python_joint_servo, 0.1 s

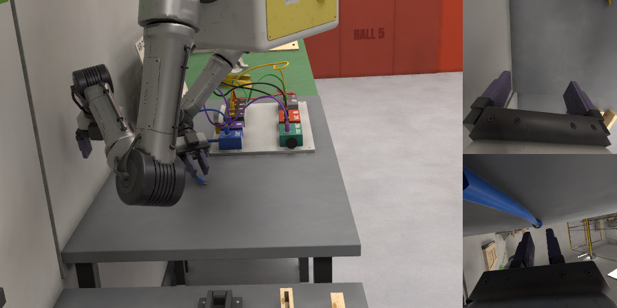R joints 55 21 -115 73 129 -62 56, 296 -65 39, -74 37 -56, -45 -89 0, 24. L joints -11 23 -10 134 31 -104 -32, 308 223 188, 13 -20 -97, -86 -51 -1, 94. Torso joints 546. Base. Camera -772 1081 665, 60 -72 -35, -78 -62 -6
right.servo_j([0.954, 0.365, -2.013, 1.281, 2.246, -1.090, 0.982])
right.gripper.move(0.024)
left.servo_j([-0.191, 0.410, -0.172, 2.335, 0.533, -1.814, -0.550])
left.gripper.move(0.094)
torso.move(0.546)
base.move(0.000, 0.000, 0.000)

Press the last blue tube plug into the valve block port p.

right.servo_j([0.929, 0.351, -2.008, 1.244, 2.242, -1.093, 0.963])
